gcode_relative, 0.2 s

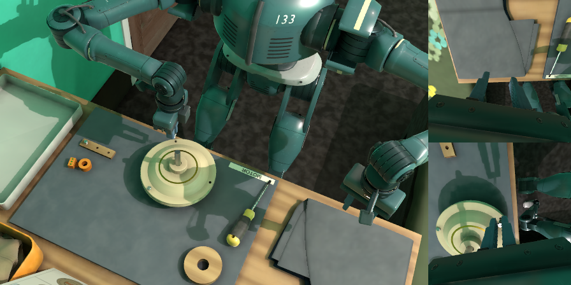R 337 -125 99, 0 -1 -100, -100 -9 0, 10. L 401 363 191, 0 0 -100, -26 -97 0, 40. Base. Camera 938 228 1104, -51 -20 -83, -42 91 4

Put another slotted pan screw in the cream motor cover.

T1 G91 G1 X-0.5 Y2.8 Z-7.1 A0.0 B0.0 C0.0 S0.3
